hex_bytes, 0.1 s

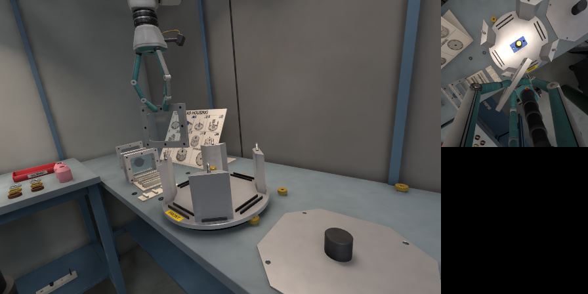R -170 15 581, 0 100 1, -29 1 -96, 19, tips 0 -14 201, 15 6 199, -16 6 199. Base. Camera 328, -3 25 97, 99 10 0

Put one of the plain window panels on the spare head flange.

8C985B8788057FF898F9F800800800800800800800800800800800800
